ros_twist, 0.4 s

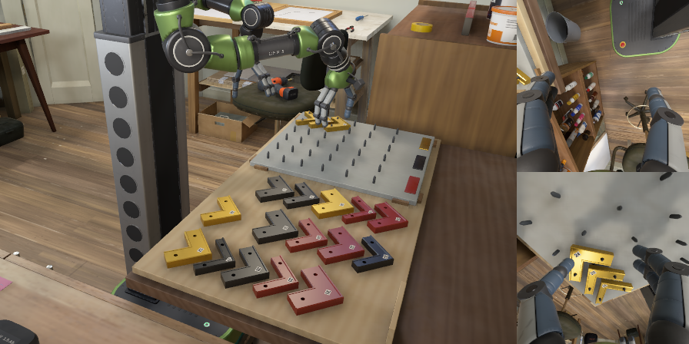R 434 114 963, 0 0 -100, -46 -89 0, 85, tips 0 -51 146, 12 50 147, -12 52 147. L 136 204 956, 26 -10 -96, -94 22 -27, 126, tips 0 75 145, 12 -74 147, -12 -74 147. Base. Camera 713 -1052 1420, -35 81 -48, 91 41 3

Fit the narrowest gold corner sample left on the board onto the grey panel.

right_twist: {linear: {x: -0.039, y: -0.231, z: 0.008}, angular: {x: 0.00, y: -0.01, z: 0.02}}
right_gripper: {position: 0.085}
right_thumb: {thumb_x: 0.000, thumb_y: 0.000, thumb_z: 0.000}
right_index: {index_x: 0.000, index_y: 0.000, index_z: 0.000}
right_middle: {middle_x: 0.000, middle_y: 0.000, middle_z: 0.000}
left_twist: {linear: {x: 0.000, y: -0.001, z: 0.000}, angular: {x: 0.00, y: 0.00, z: 0.00}}
left_gripper: {position: 0.126}
left_thumb: {thumb_x: 0.000, thumb_y: 0.000, thumb_z: 0.000}
left_index: {index_x: 0.000, index_y: 0.000, index_z: 0.000}
left_middle: {middle_x: 0.000, middle_y: 0.000, middle_z: 0.000}
cmd_vel: {linear: {x: 0.000, y: 0.000}, angular: {z: 0.000}}
